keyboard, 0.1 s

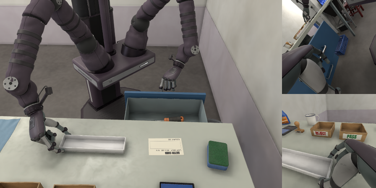R -296 664 508, 62 79 -4, -6 0 -100, 36, tips 15 5 140, 15 76 141, 7 37 65, -9 37 58, -23 36 52. L 144 797 959, -1 98 -21, 75 15 65, 50, tips 14 4 140, 15 -87 141, 7 -35 80, -9 -32 70, -22 -32 63. Camera 1472, -1 65 76, 100 1 0

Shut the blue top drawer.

R> x15 thumb 0 -1 0 index 0 2 0 L> s3
